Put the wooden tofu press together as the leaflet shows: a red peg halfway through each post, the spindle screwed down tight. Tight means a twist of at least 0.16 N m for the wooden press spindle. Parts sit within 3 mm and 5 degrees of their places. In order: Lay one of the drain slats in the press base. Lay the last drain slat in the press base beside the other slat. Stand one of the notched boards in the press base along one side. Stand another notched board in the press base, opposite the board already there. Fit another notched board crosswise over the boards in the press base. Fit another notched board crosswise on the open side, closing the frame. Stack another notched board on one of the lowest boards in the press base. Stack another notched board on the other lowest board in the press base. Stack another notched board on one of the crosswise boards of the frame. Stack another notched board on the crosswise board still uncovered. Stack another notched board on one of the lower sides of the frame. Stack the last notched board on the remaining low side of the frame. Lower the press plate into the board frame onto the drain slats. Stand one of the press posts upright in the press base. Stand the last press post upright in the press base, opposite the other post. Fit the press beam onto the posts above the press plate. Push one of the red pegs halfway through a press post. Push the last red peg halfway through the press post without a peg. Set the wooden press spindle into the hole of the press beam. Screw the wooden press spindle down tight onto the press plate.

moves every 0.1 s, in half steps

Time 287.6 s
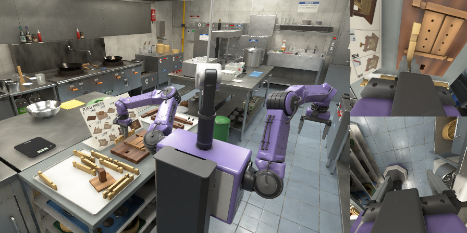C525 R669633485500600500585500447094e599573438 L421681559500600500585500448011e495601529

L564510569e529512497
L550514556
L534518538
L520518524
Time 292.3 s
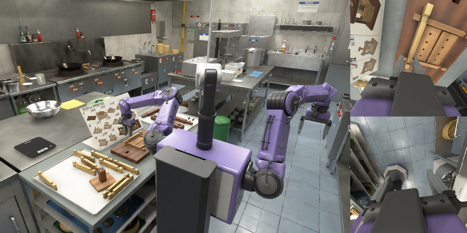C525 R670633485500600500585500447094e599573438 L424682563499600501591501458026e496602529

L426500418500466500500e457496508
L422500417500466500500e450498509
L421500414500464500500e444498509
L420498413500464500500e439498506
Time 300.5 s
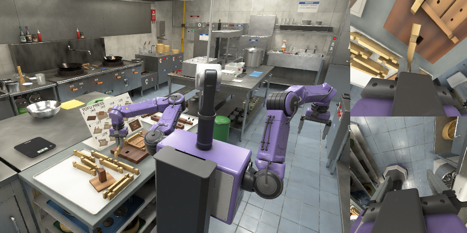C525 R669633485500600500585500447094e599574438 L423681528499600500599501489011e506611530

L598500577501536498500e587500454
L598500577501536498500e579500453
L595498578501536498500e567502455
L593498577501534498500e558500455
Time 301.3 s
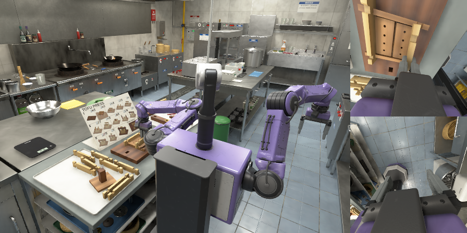C525 R670633485500600500585500447094e599574438 L454682552500600500587500451011e528613515

L527520523500510500500
L512518512500506500500
L504512506
L499506502
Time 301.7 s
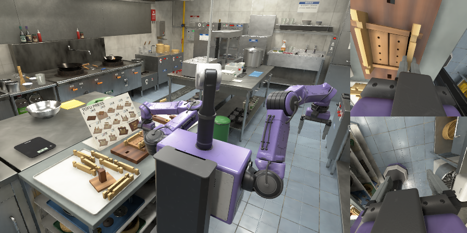C525 R669633485500600500585500447094e599573438 L458685556500600500585500447011e529614515

hold
hold
hold
L500502500
hold
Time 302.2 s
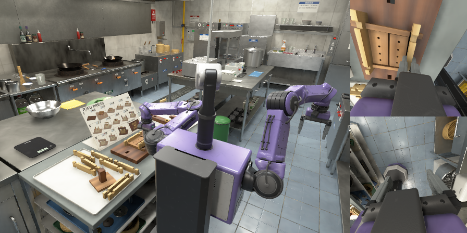C525 R669633485500600500585500447094e599573438 L458686556500600500585500447011e529614515

L502504501
L502506501501500498500
L502508501
L500510500
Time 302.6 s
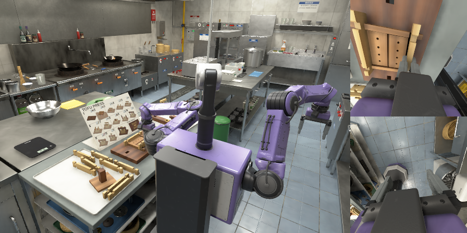C525 R669633485500600500585500447094e599573438 L458687556500600500585500447011e529614515

L497512501
L497516501
L498516499
L500516500
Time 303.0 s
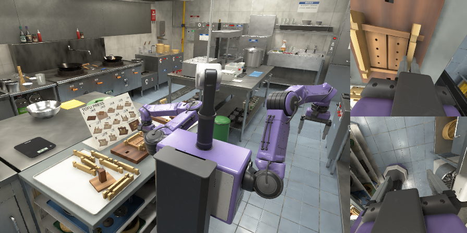C525 R669633485500600500585500447094e599573438 L458690556501600500585500447011e529615516

L501514498
L500512500
L500508500
L500506500e502510501
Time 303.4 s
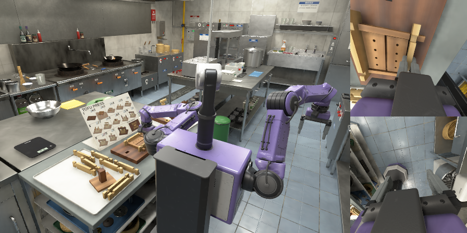C525 R669633485500600500585500447094e599573438 L458692556501600500585500447011e529616516

hold
hold
hold
hold
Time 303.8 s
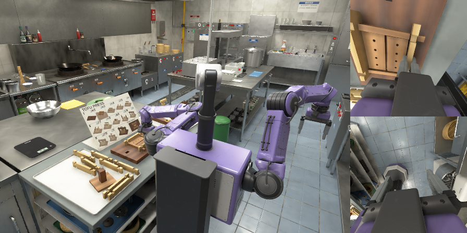C525 R670633485500600500585500447094e600574438 L458692556500600500585500447011e529617516

L500504500500498500515
L500504500500498500513
hold
hold
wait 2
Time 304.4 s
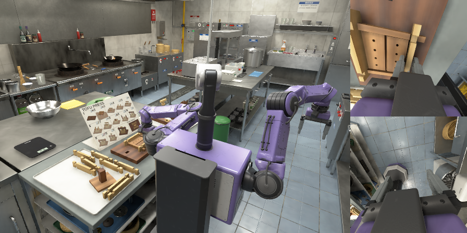C525 R669633485500600500585500447094e600574438 L458692556500600500585500448024e529617516

L500496500
L500490500
L500482500
L500474500
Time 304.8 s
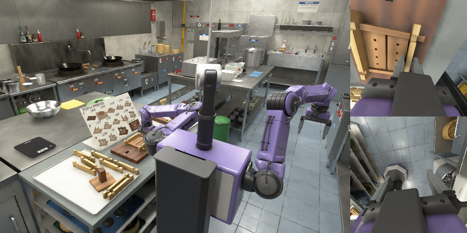C525 R669633485500600500585500447094e600574438 L458691556500600500585500447024e529616516

L496466498
L491462496500496500500
L479466489500488500500e491484505
L467472480500482500500e485488511
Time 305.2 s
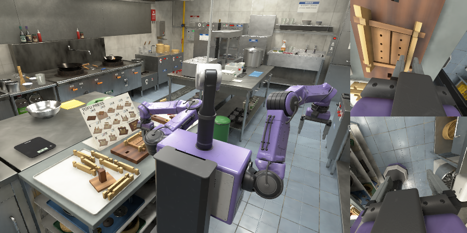C525 R670633485500600500585500447094e600574438 L456684555500600501587500451024e528613515

L452484469500474500500e477492518
L439492461500466500500e468494523
L428496454500460500500e461494531
L423498452500458500500e455496535
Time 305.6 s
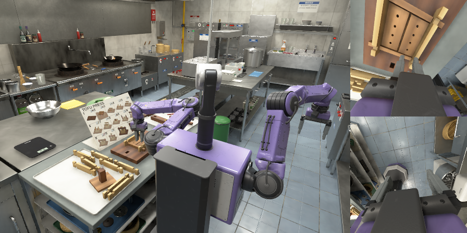C525 R669633485500600500585500447094e600574438 L446683549500600501594500467024e523611519

L421502451500458500500e449496539
L421506451500458500500e442500538
L421506451500458500500e439500537
L421504451499456502500e436500533
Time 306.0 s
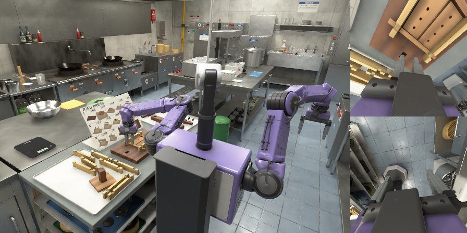C525 R669633485500600500585500447094e600574438 L432683540501600501600499492024e513611526

L423500452499456502500e435498531
L425498451499456502500e434498528
L426500449500458500500e430500527
L426502449500458500500e426502525
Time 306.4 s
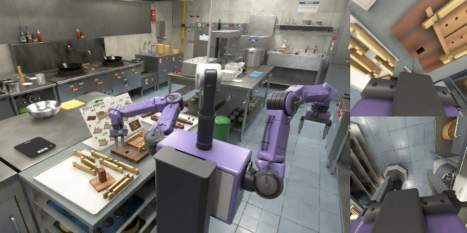C525 R669633485500600500585500447094e600574438 L417683530500600501598499522024e501610531

L424502450499458502500e421502521
L423502452499456502500e420502518
L424502450499456502500e418502513
L423502452500456500500e416504508
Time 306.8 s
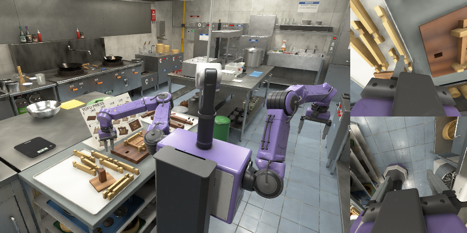C525 R669633485500600500585500447094e600573438 L404684522500600501588500547024e486611535

L424502450500458500500e416504503
L423500452499458502500e416504499
L425500451499458502500e419504496
L428504454499460502500e423508493
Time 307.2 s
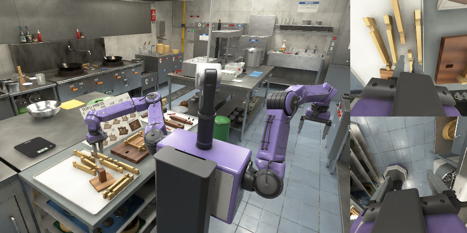C525 R669633485500600500585500447094e600573438 L390684513500600500573500568024e471611535

L437510458499464502500
L449516467499472502500
L465520476499480502500
L478522484502486501500
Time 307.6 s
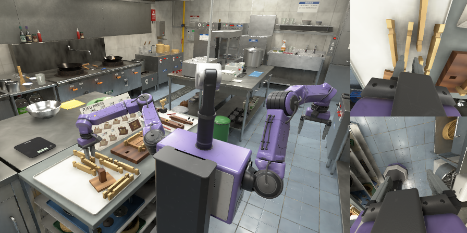C525 R669633485500600500585500447094e600573438 L382686508500600500562500579024e460613533

L489518491
L493514495
hold
L500504500
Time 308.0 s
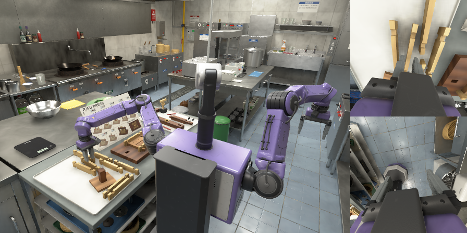C525 R669633485500600500585500447094e599573438 L380689506500600501559500581024e458613532

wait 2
L500500500
hold
L500502500
L500504500
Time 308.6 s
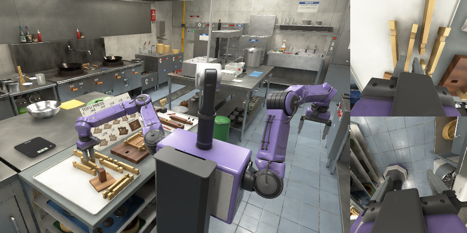C525 R669633485500600500585500447094e599573438 L380690507499600501559500581024e458614532

L500508500
L500512500
L500518500498500499500
L500522500
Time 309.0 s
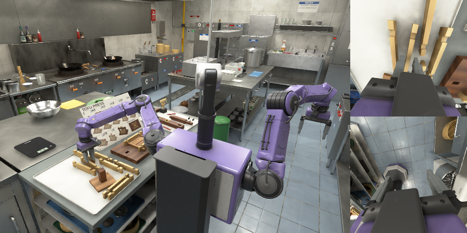C525 R669633485500600500585500447094e599573438 L380692507500600500559500581024e457614532

L500526500
L501526503e497516503
L502524501
L500520500
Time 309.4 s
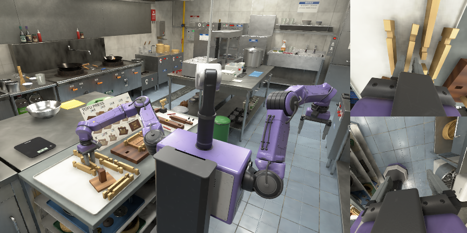C525 R669633485500600500585500447094e599573438 L380697507500600500559500581024e457616533

L501514498
L501510498
hold
hold
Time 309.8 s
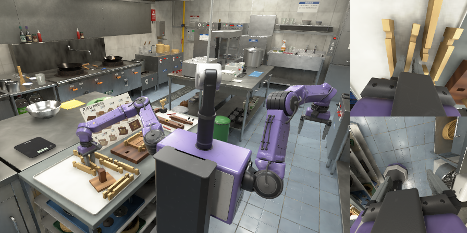C525 R669633485500600500585500447094e599573438 L380698507500600500559500581024e456617533

hold
L500500500500500500476
hold
hold
hold
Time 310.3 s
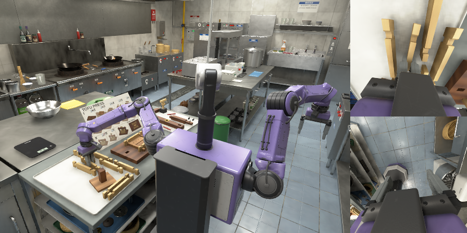C525 R669633485500600500585500447094e599573438 L380698507500600500559500581011e456617533

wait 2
L500496500
L500490500
L500478500
L498468499
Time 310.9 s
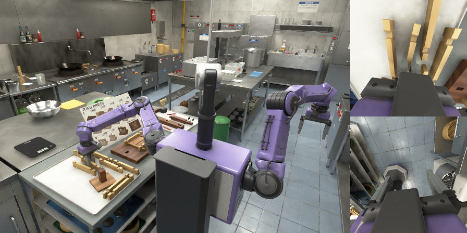C525 R669633485500600500585500447094e599573438 L380697507500600500559500581011e457617533

L500456500
L503448503
L512448512e523482501
L521452522e535484504
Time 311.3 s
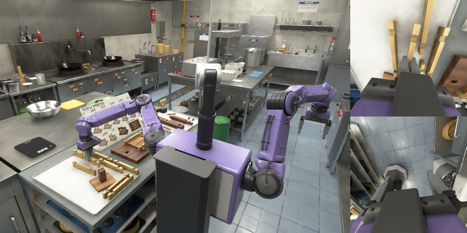C525 R669633485500600500585500447094e599573438 L381689507500600500559500581011e459613533

L539460536e551484509
L553468549500498500500e566482509
L568478564e582484507
L579486575e592488504
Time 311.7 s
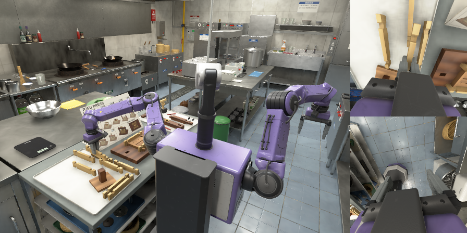C525 R669633485500600500585500447094e599573438 L389683515499600500558501581011e470610534

L585488580501498498500e596488500
L587488581501498498500e594488494
L586492583501496498500e589490490
L586494584e584492486
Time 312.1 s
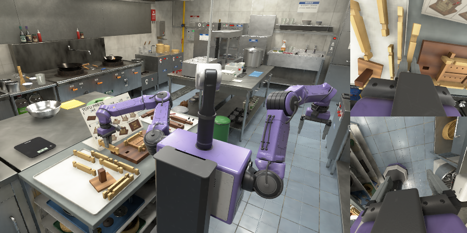C525 R669633485500600500585500447094e599573438 L402681528499600500557501582011e487609534

L585494582e580492482
L585492580500498500500e575492478
L585492580e569494475
L585492580501498498500e563494475
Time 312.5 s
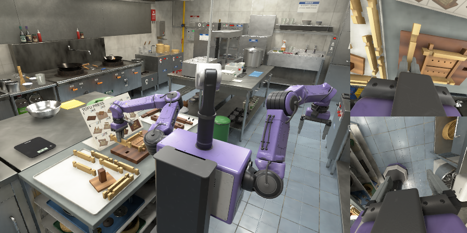C525 R669633485500600500585500447094e599573438 L419680544499600500556501583011e501608530

L585492580501498498500e556496476
L585492582501496498500e549496477
L585492582e544498478
L583494581e537500479
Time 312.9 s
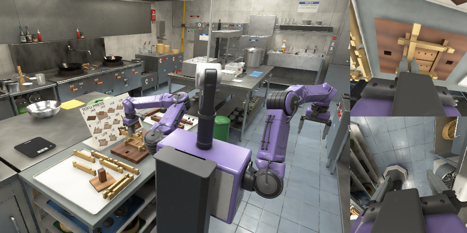C525 R669633485500600500585500447094e599573438 L434678559499600500554501584011e510607526

L580494578500498500500e531500483
L574496571e523502486
L564502560e518506493
L551510548
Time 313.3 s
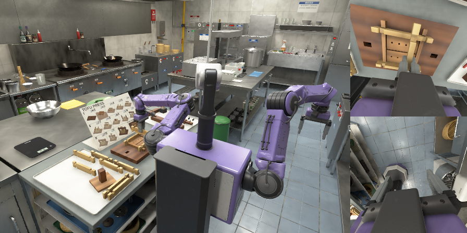C525 R669633485500600500585500447094e599573438 L447678571499600499554501584011e515608524

L535516535
L523518523
L511516511
L505512504
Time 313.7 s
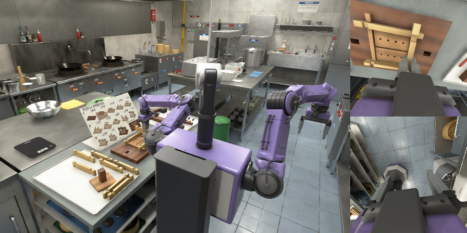C525 R669633485500600500585500447094e599573438 L452681576499600499554501584011e516609524

L500506500502498501500
L500502500
hold
hold
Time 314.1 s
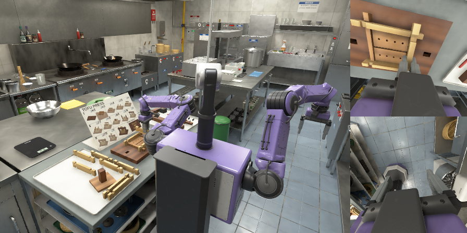C525 R669633485500600500585500447094e599573438 L452682577499600500553500585011e516610524

L500500500
L498502499499500497500
L498504499
L498508499
L499512502
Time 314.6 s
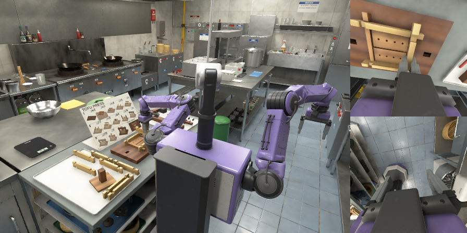C525 R669633485500600500585500447094e599573438 L452682577500600500553500585011e516610524

L499514502
L500516500
L498516499
L498516499
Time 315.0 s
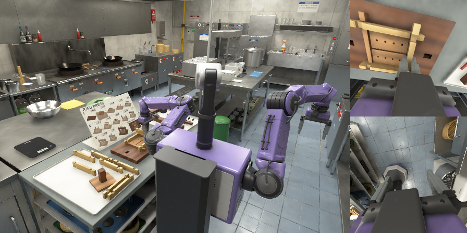C525 R669633485500600500585500447094e599573438 L452685577500600500553500585011e515611525

L500514500e500512504
L500510500e501512503
L500506500
hold
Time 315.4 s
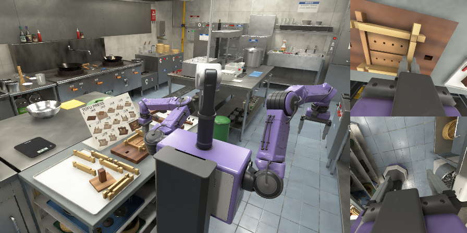C525 R669633485500600500585500447094e599574438 L452687577500600500553500585011e515613525

hold
hold
L500500500501500498514
L500500500501500498513
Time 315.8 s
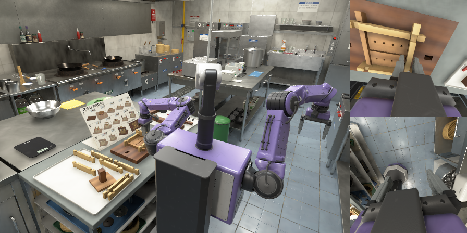C525 R669633485500600500585500447094e600574438 L452687577500600500553500585025e516613525

hold
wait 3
L500496500
L500492500
L501482498
